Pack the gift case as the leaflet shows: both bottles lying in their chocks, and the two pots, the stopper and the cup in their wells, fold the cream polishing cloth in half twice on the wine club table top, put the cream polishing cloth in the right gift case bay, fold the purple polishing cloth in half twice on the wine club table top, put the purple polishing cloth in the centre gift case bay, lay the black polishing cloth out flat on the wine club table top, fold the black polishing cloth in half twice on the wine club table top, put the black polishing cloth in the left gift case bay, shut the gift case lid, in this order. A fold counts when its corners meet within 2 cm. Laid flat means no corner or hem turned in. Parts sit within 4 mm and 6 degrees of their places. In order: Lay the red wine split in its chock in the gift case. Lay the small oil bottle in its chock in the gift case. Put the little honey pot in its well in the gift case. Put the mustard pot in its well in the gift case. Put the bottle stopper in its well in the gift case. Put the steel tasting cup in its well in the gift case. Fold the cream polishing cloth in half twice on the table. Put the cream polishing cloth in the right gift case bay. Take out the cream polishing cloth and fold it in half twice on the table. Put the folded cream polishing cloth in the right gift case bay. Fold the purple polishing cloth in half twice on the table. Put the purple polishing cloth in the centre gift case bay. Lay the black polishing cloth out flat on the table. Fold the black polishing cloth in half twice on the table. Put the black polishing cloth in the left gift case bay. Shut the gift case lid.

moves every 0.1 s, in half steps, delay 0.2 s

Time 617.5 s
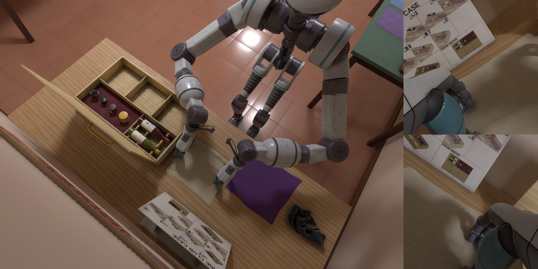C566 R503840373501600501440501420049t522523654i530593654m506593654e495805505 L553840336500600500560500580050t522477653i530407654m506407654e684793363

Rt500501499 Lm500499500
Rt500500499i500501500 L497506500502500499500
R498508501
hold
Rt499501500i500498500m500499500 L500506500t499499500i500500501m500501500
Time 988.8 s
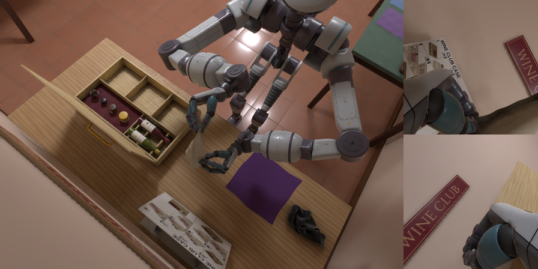C566 R513710348485518403401501515000t521549654i530565655m506564655e483759468 L523775339402482498498500600000t521453654i530436655m505438655e671738346

Li499511496
hold
hold
hold
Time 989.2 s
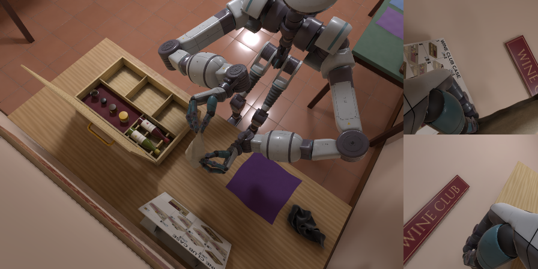C566 R513710348485518403401501515000t521549654i530565655m506564655e483759468 L523775339402482498498500600000t521453654i530438655m506440654e671738346

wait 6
R497506502500496500500 L506496495499504496500
R494510505500492500500 L515492489499510491500
R492516506500488500500 L521486485497514490500
R493516507501486502500 L526486484498518487500
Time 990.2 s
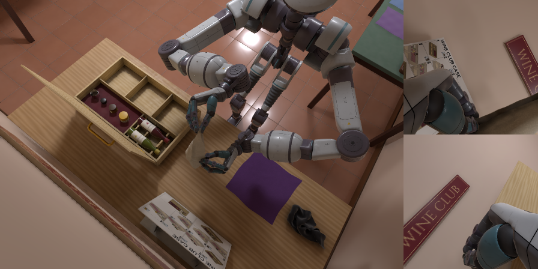C566 R513710348486518403401501514000t521549654i530565655m506564655e483760468 L523775339401483499499500600000t521453654i530437655m506440654e672738346

R490520507501484502500 L528484480497520485500e557454504
R489520508502484499500 L530484476497520485500
R491522509502482499500 L529484479497520485500
R491516509500482500500 L528482480498520484500
